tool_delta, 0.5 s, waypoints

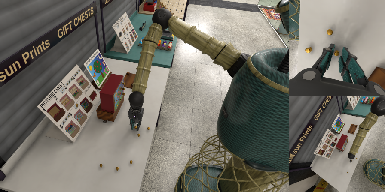R -5 957 797, 0 100 0, -97 0 23, 24. Base. Camera 987, 3 66 75, 100 -5 0

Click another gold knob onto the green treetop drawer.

R500500505500500500497 B500500500
